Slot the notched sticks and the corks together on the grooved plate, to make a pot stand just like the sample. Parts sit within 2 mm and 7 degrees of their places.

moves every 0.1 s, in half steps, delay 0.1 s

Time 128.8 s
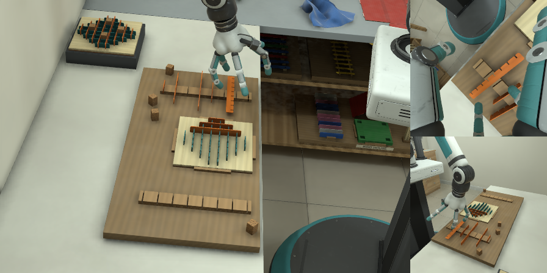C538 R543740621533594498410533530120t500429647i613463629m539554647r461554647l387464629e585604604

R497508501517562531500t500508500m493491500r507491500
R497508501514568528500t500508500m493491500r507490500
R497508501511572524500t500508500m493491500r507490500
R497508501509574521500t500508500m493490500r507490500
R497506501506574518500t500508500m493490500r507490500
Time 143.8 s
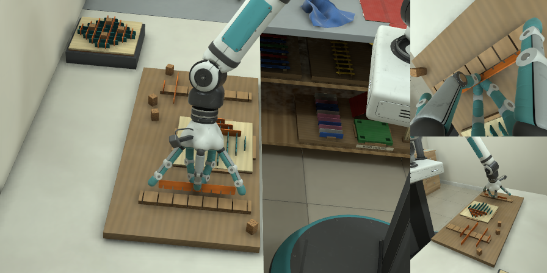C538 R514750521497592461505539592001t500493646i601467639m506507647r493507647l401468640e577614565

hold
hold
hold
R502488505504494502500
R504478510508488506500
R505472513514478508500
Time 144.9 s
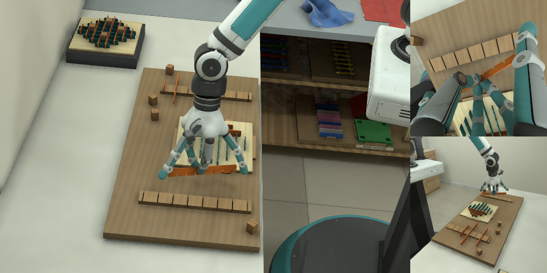C538 R515743528499598478468520593001t500493646i597468642m506507647r493507647l406470642e583607565

R511494541523422508500t500503498m494494495
R513496542522420505500
R514498543516420503500t500504498m495495496
R514498543510420502500
R512498544506420502500
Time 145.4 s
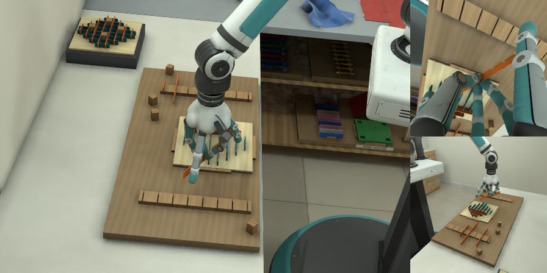C538 R518742539500600498414501550001t500492646i597468642m505506647r493507647l406470642e585605565

R512498544502420501500
R514498545501420498500
R514498545502420501500
R512498544502420501500
R512498544500420500500
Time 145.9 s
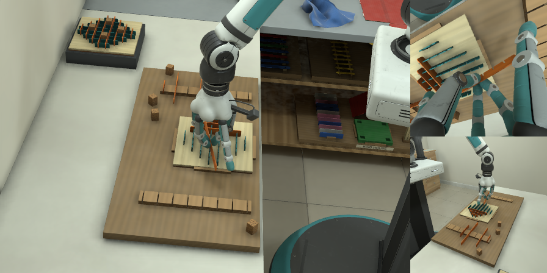C538 R521742551500600500402500478001t500492646i597468642m506507647r493507647l406470642e586603570

R512498544500420500500
R513500542500422500500
R511500540502428501500
R512502538501434503500
R510504533498440504500
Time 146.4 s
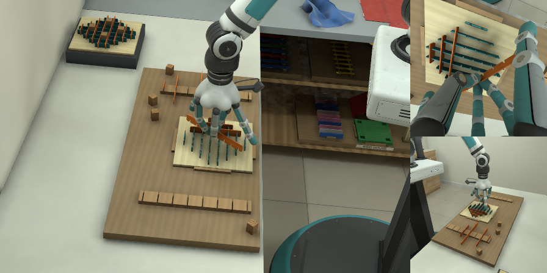C538 R523742562500600500441500419001t500492646i597468642m506507647r493507647l406470642e587601575

R509506530498446504500
R509506525501454503500
R509506521501464503500
R506508516500474504500
R503508512500482504500
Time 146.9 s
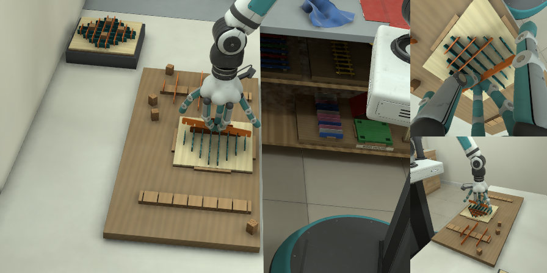C538 R525744569497600499483498401001t500492646i597468642m506507647r493507647l406470642e588600579

R503510508499488502500
R503510503499492502500
R504508502
R504506502
hold
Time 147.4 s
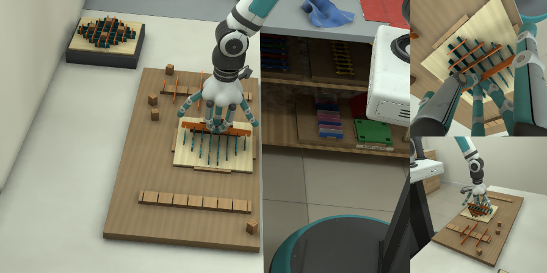C538 R526747570495600498494498400001t500492646i597468642m506507647r493507647l406470642e586601579

R502500501
hold
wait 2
R501502503
R501506503
R501510503
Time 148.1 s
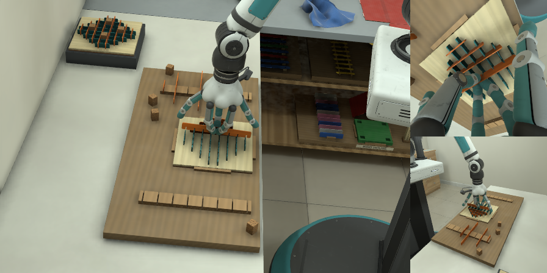C538 R526748570495600498494498400001t500492646i597468642m506507647r493507647l406470642e586601579

R502508501
R502506501
hold
hold
R502500501
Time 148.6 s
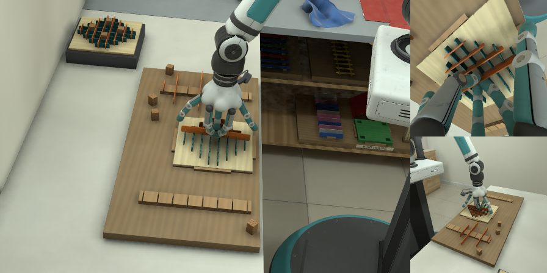C538 R525750570495600498494498400001t500492646i597468642m506507647r493507647l406470642e584602579

hold
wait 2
Rt500502499i503499498m498497498r503498498
Rt500500501i501500500m500499500r500499500
Rt500499500m500501500r500501500
Rm500501500r499501500
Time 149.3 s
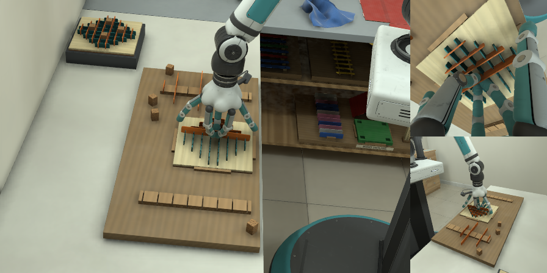C538 R525751570495600498494498400002t500492647i597468642m506507647r493507647l406470642e584603579

Rt500499499m500501499
Rt500499499m501501499r499501499l499500499
Rt500497500i501499499m501502500r499502500l498499499
Rt500498500m501502500
Ri508498495r500501500l492497495
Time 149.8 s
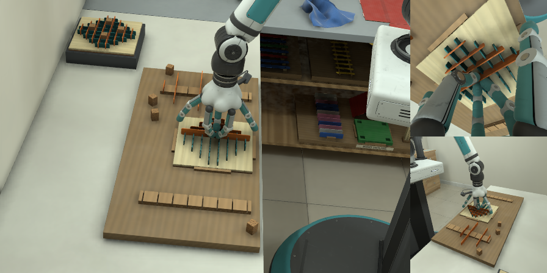C538 R525751570495600498494498400006t500490646i598468641m507509647r491509647l406470642e584603579

Ri511497492r501501499l490497493
Ri510497492l489497493
Ri508497493r501500500l492497494
Rt500499500r501500500l494498496
R503490503l494498495
